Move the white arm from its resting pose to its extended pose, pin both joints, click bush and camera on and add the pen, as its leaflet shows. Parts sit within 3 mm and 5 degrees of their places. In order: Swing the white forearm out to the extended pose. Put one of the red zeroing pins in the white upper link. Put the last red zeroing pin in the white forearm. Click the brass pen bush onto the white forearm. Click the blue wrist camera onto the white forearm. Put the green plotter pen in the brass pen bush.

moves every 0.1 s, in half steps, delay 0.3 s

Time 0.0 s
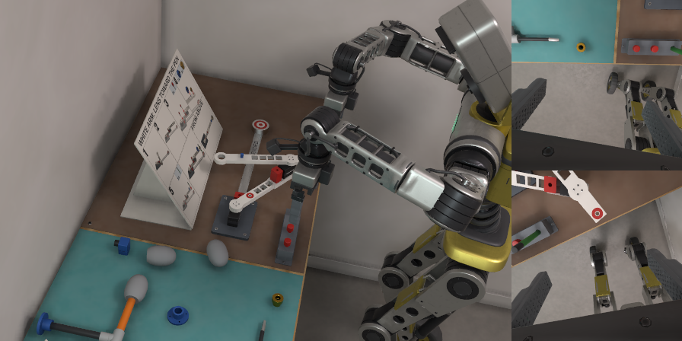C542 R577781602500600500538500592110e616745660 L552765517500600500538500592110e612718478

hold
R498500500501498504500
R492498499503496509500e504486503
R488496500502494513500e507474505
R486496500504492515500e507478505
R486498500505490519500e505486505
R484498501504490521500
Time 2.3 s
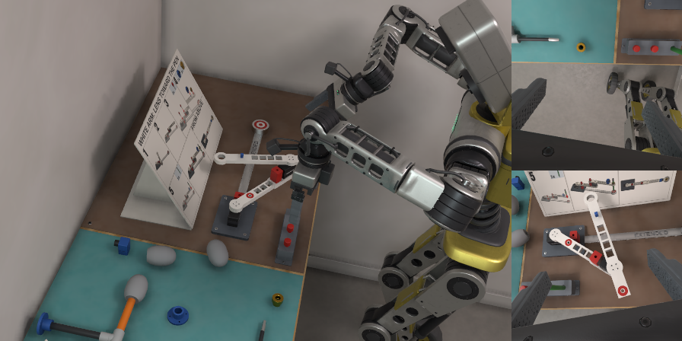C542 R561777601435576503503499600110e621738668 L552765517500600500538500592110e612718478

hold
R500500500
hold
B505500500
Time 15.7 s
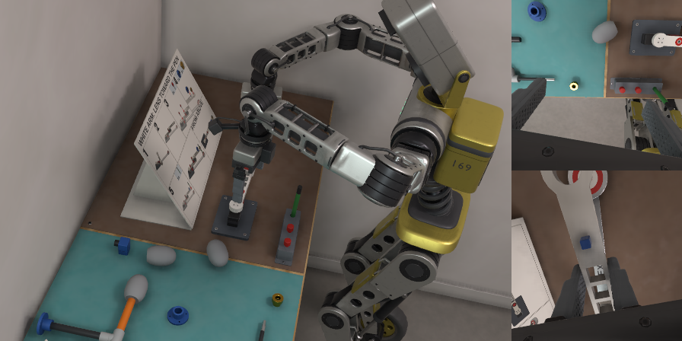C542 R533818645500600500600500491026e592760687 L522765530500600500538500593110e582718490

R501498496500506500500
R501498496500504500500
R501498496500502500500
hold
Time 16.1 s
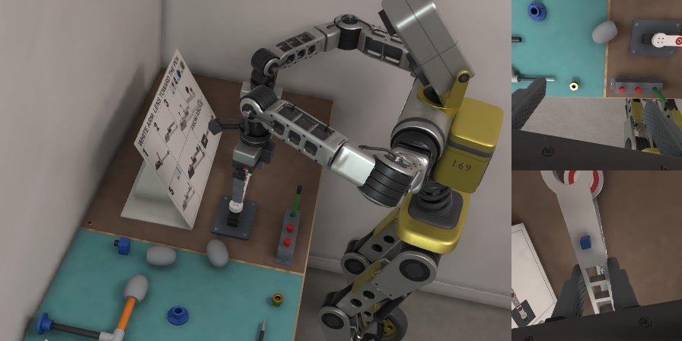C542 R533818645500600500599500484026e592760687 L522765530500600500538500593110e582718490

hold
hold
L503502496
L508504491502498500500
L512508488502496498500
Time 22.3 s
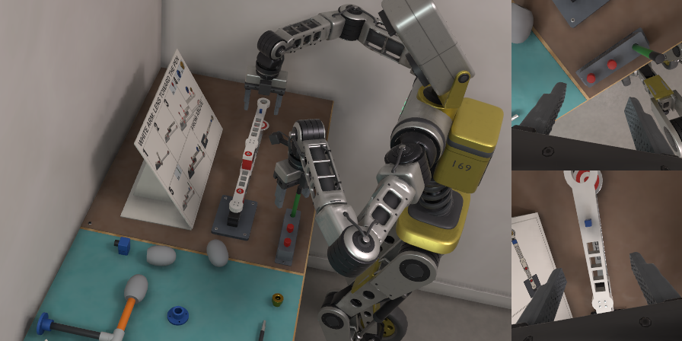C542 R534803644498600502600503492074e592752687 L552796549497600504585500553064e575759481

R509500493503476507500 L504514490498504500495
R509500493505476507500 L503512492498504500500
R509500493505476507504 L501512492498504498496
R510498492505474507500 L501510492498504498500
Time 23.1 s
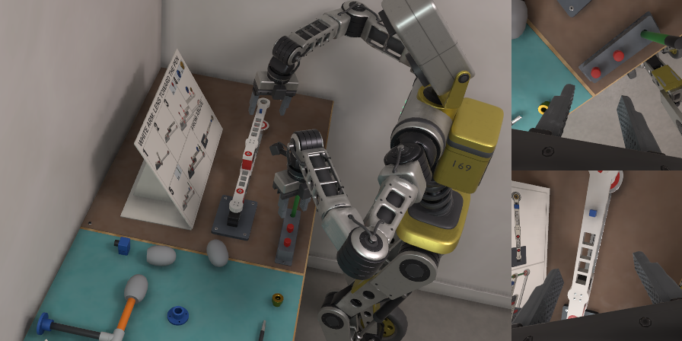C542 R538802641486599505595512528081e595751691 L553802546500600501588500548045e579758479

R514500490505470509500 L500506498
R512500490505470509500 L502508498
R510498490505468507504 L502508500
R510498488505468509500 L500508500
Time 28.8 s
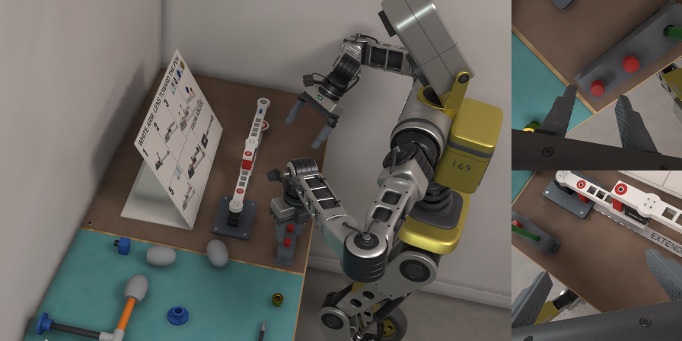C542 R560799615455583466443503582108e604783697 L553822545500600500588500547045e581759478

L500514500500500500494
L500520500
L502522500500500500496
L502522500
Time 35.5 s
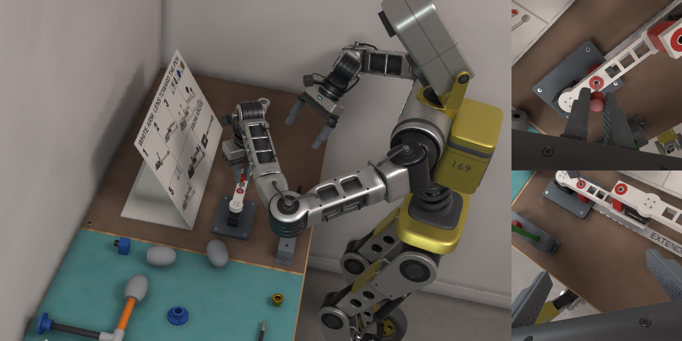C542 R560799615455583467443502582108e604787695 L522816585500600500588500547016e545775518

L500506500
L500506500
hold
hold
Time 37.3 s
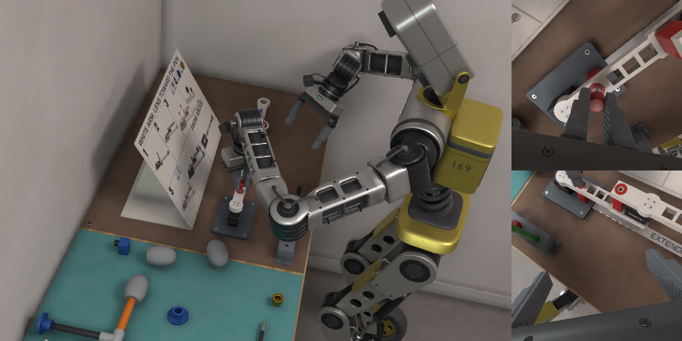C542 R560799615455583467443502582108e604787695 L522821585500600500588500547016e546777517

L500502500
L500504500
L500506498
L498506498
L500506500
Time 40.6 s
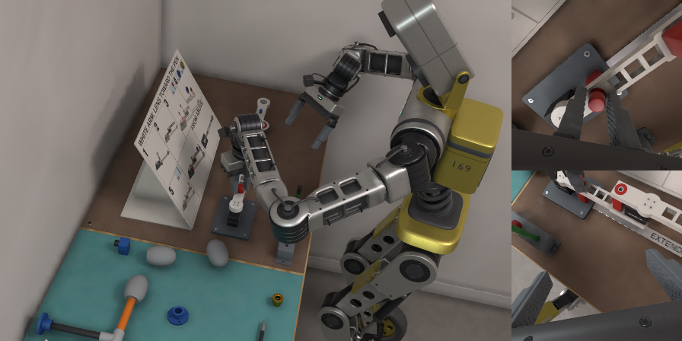C542 R560799615455583467443502582108e604787695 L522825585500600500588500547024e547779517

L500498500
L500492500
L500482500
L500476500
L500472500
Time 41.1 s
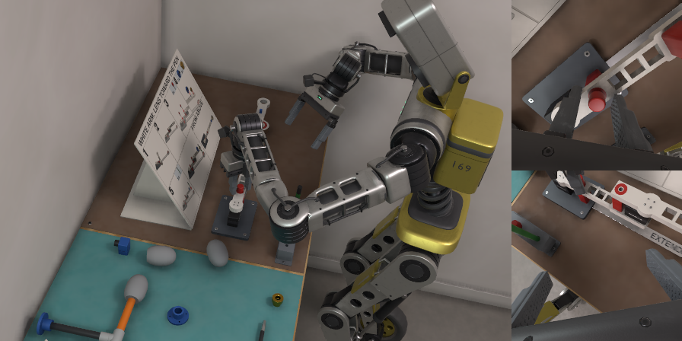C542 R560799615455583467443502582108e604787695 L522825585500600500588500547034e547778517

L500474500
L500478500
L505486497500494500500
L509492493500486500500
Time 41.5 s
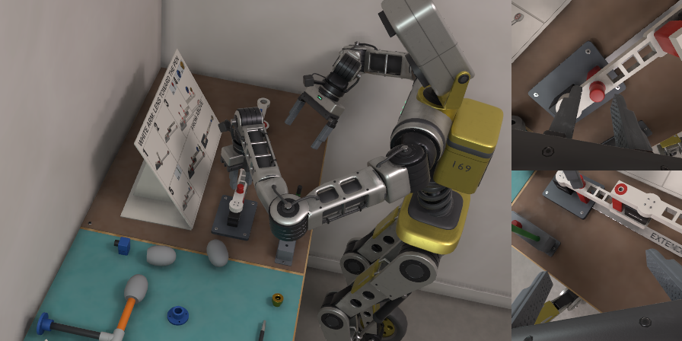C542 R560799615455583467443502582108e604787695 L522819584500600500588500547034e546777517

L512494488500480500500
L513494486500478500500
L513492484500476500500
L515492484500476500500
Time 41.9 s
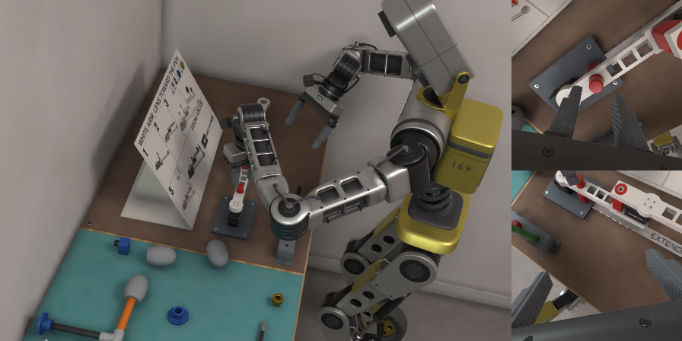C542 R560799615455583467443502582108e604787695 L524816584500600500585500553034e546776517

L517490483500474500500
L518488481500470500500
L516488478500468498500
L516488478500468498500e510488479
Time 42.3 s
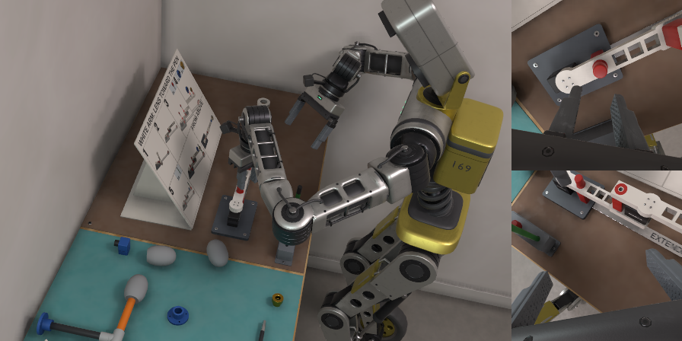C542 R560799615455583467443502582108e604787695 L527815580500600500574500567034e548775513

L518490479498468500500
L520490479498468500500
L520488477500466500500
L520488477500466500500
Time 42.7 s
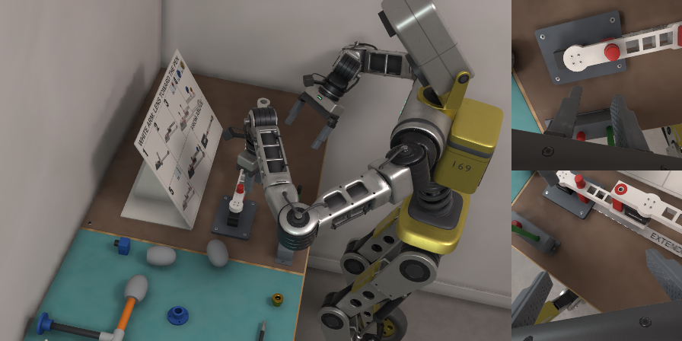C542 R560799615455583467443502582108e604787695 L530812575500600500556500583034e550774508

L520488477500466500500
L520488479500466500500
L520488481500466498500
L520488481500466498500
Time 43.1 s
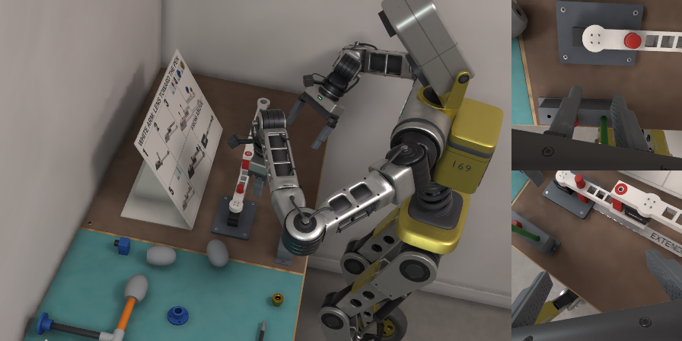C542 R560799615455583467443502582108e604787695 L535809570500600500533500595034e553772504

L520488479500468500500
L520490477500468500500
L520490479500470500500
L518490481500472500500
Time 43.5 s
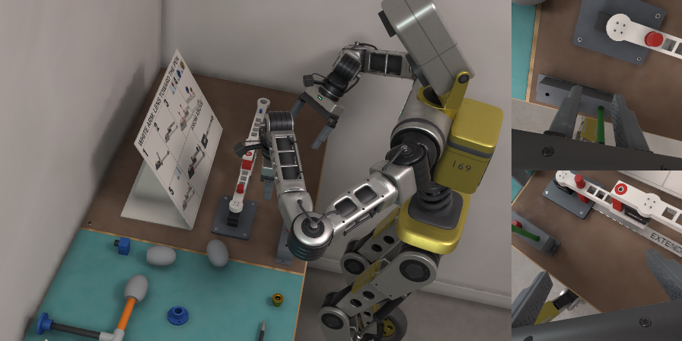C542 R560799615455583467443503582108e604787695 L539807566500600500507500600034e556770499

L515492482500472500500
L515492484500474500500
L513492486500476498500
L513492486500478498500
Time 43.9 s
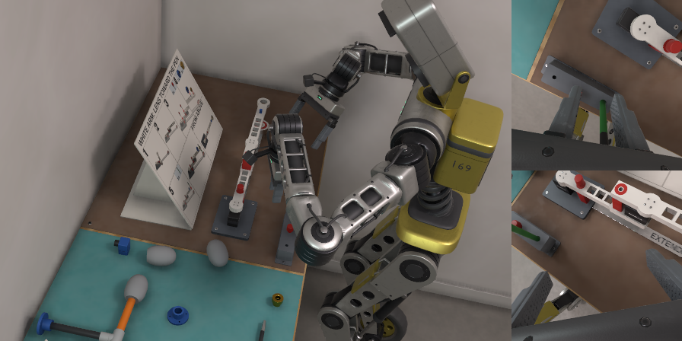C542 R560799615455583467443503582108e604787695 L543804561500600500484500599034e559768494

L513492486500480500500
L512494490500484500500
L513504494500486500500
L514512498500486500500
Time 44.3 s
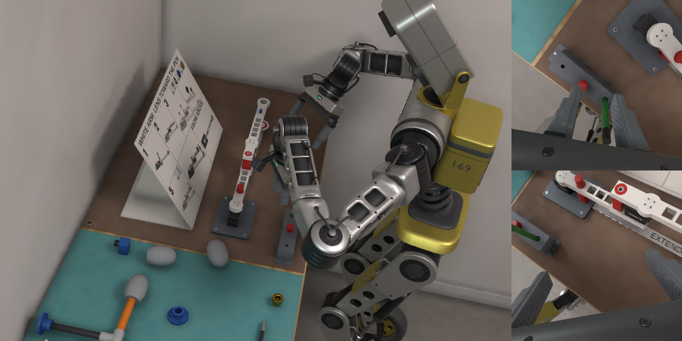C542 R560799615455583467443502582108e604787695 L546803558500600500467500594034e563766491

L518518501498486500500
L520524501498484500500
L522526502500482500500
L522524500502482500500
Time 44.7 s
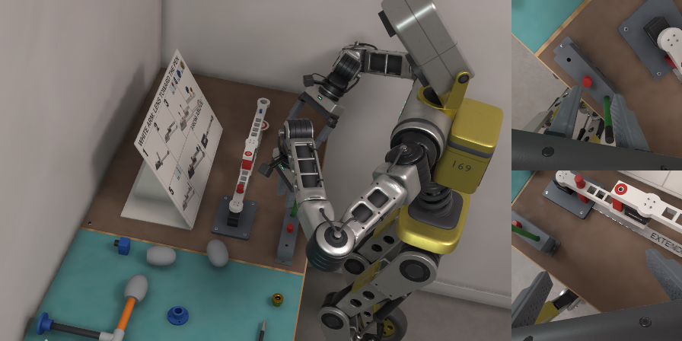C542 R560799615455583467443502582108e604787695 L549804557500600500456500590034e565766489

L520520499500486500500
L516516501500488500500
L510518502
L502522500
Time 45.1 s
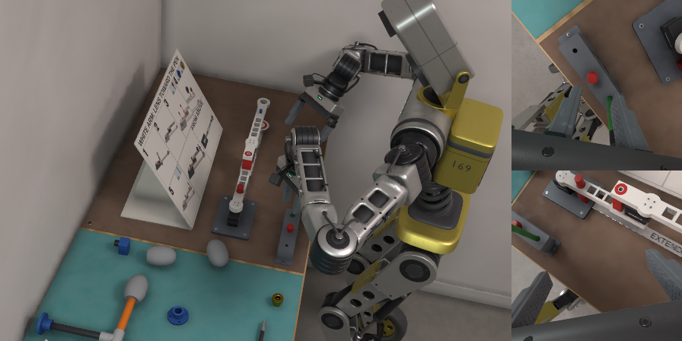C542 R560799615455583467443502582108e604787695 L554809557500600500445500584034e567766487

L498526500
L500530500
L500530498
L498528498
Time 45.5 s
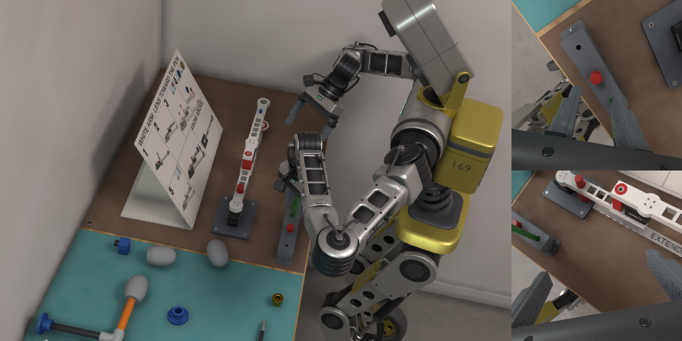C542 R560799615455583467443502582108e604787695 L556814557500600500442500581034e567767487

L498526500
L500522502
L500512502
hold
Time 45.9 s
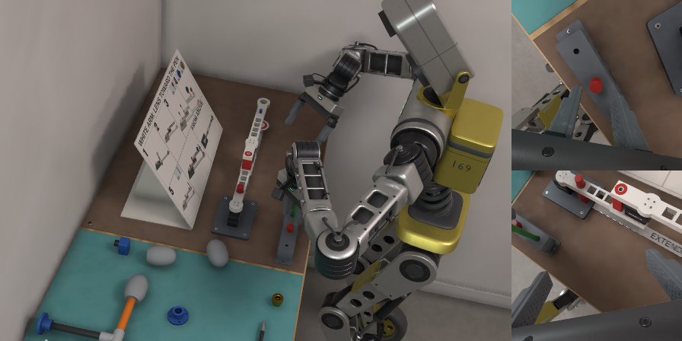C542 R560799615455583467443502582108e604787695 L555820557500600500442500581034e568768486

hold
L500506500
L500512498500500500497
L500518498
L502520498
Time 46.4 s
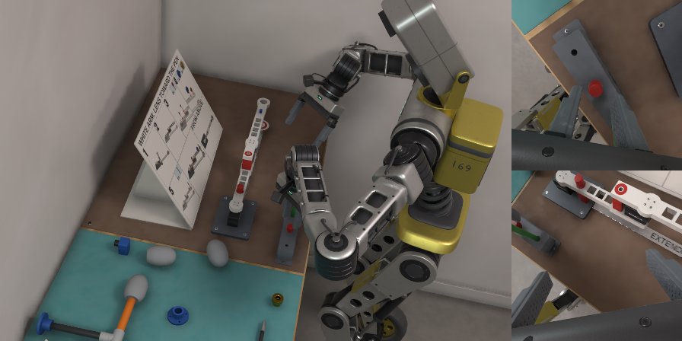C542 R560799615455583467443502582108e604787695 L555822557500600500442500581034e568769486

L502520498
L502520498
L500518498
L500516500
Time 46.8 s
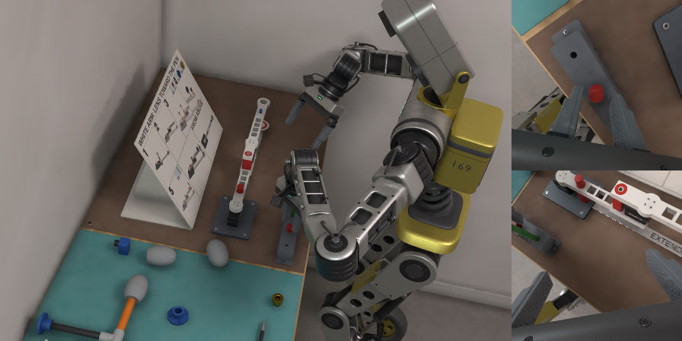C542 R560799615455583467443502582108e604787695 L556826557500600500442500581031e569770486

hold
hold
L500500500500500500494
hold
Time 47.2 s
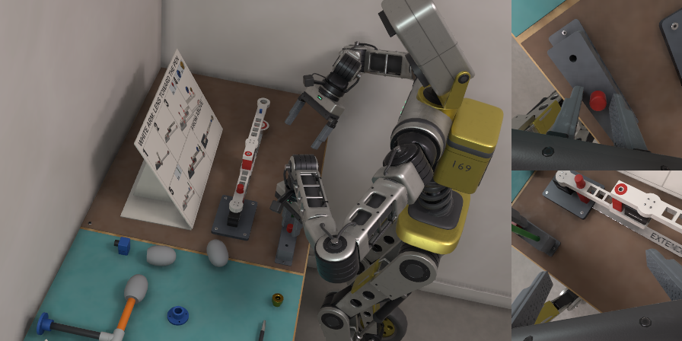C542 R560799615455583467443502582108e604787695 L556830557500600500442500581031e569771486

hold
hold
L500500500500500500496
hold
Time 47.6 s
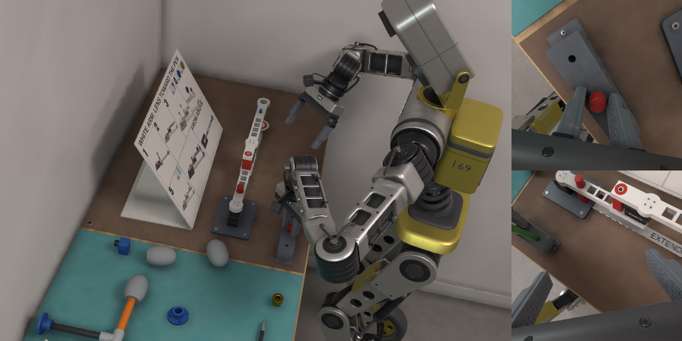C542 R560799615455583467443502582108e604787695 L556830557500600500442500581025e569771486

L500500500500500500479
hold
hold
hold
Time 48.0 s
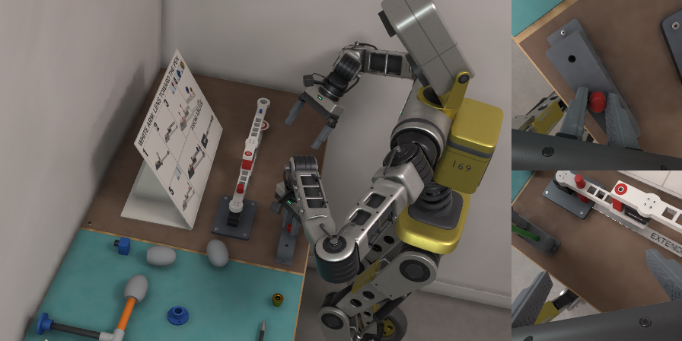C542 R560799615455583467443502582108e604787695 L556830557500600500442500581016e569771486

L500494500
L500488500
L500484500
L500482500
L500482500
L500480500
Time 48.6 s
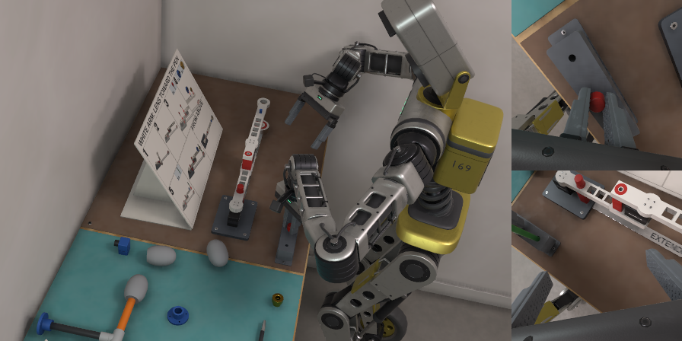C542 R560799615455583467443502582108e604787695 L556829557500600500442500581016e569771486

L500480500
L500480500
L500480500
L502482500
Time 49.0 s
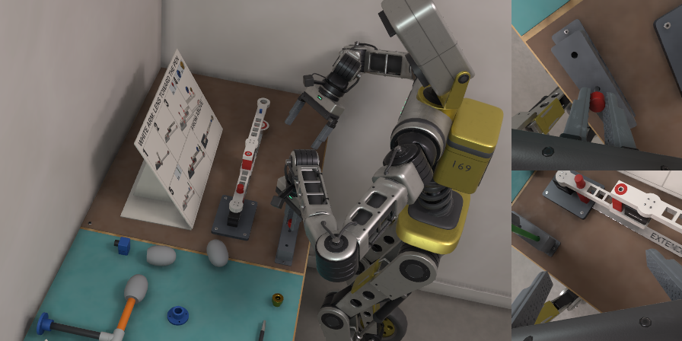C542 R560799615455583467443502582108e604787695 L556825557500600500442500581016e569769486

L500484500
L500486498
L496478499500502500500
L494468501500506500500
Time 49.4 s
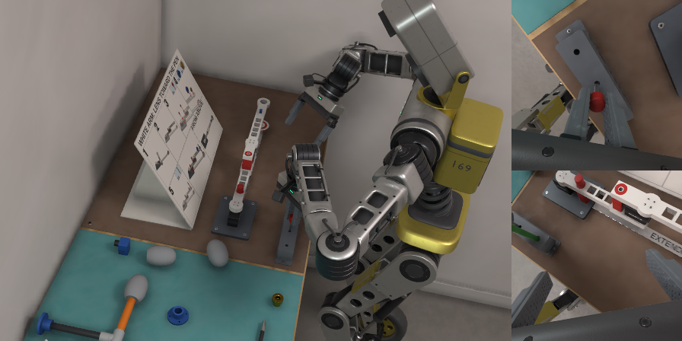C542 R560799615455583467443502582108e604787695 L556821557500600500442500581016e569768486

L490458500500510500500e494486501
L488454498500510500500
L486452498500510500500
L486452500500510498500
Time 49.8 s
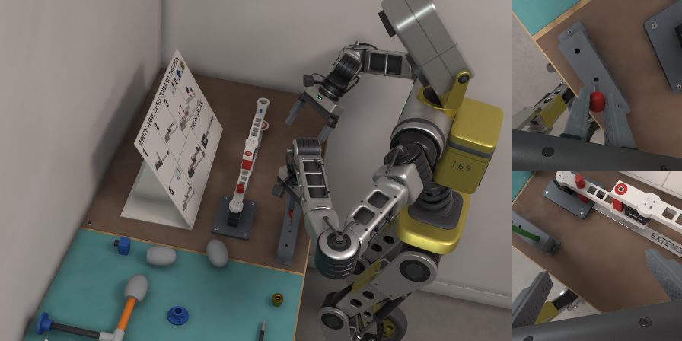C542 R560799615455583467443502582108e604787695 L555816557500600500443500582016e568767486

L490458500498510500500
L492468501498510500500
L493482507500512500500
L491494515500514500500
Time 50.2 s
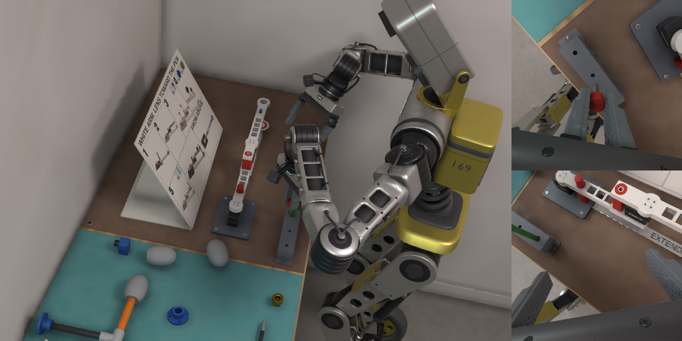C542 R560799615455583467443502582108e604787695 L552805557500600501450500587016e567765487

L490500521500518500500
L490502525500520500500
L487500526500522500500
L487500528500524500500
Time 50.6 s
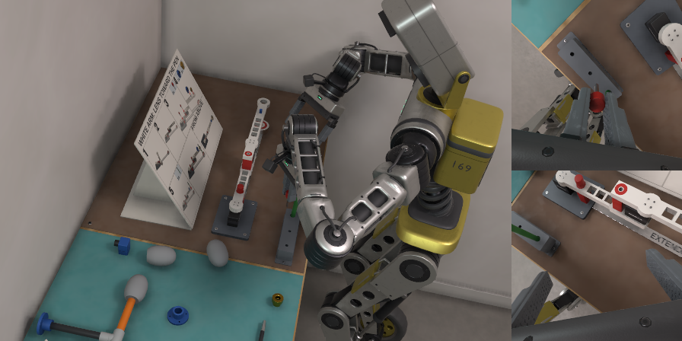C542 R560799615455583467443502582108e604787695 L551801558500600500458500591016e563765490

L484502532500526500500e475500526
Re501506496 L484500534502528500500e475492528
L484500534502530500500e477494527
L484502534500530500500e477496528
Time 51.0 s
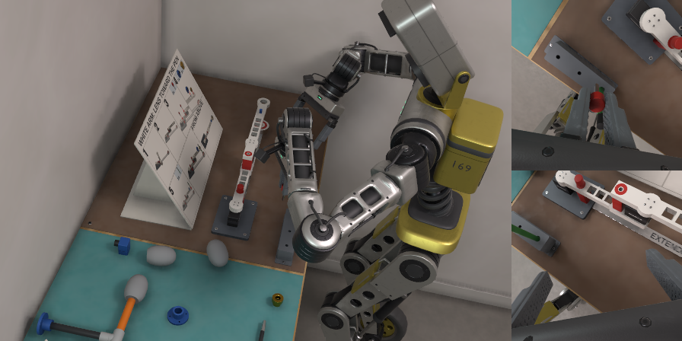C542 R560799615455583467443502582108e604787695 L548801564500600500474500597016e558768496

L481500537500532502500e474490534
L481500539500532502500e475492536
L481500539500532500500e478492535
L481500539502534500500e480486533
